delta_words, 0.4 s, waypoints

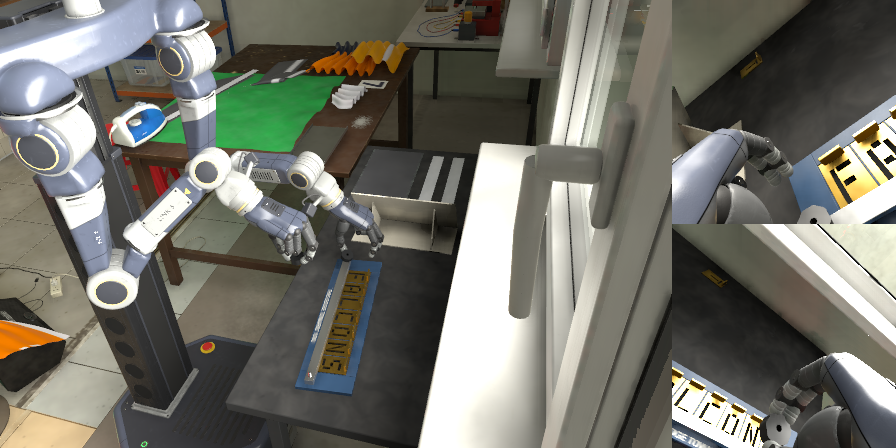R -124 655 838, 12 99 -3, 95 -12 -27, 21, tips 16 27 124, 24 63 125, 7 63 125, -10 43 56, -22 42 51. L -4 812 1046, 0 100 1, -98 0 20, 53, tips 13 -12 124, 24 -80 125, 6 -80 126, -10 -40 66, -21 -40 59. Base. Camera 1579, -4 57 82, 100 7 0

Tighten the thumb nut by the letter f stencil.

R right 1 tipaway 0 close 14t501511498i499494498m500496498r500500500l501500500 L right 8 down 4 near 22 tipnear 1 cw 1 close 2t503498501i500500500m500500500r500500499l500500499 B500500500
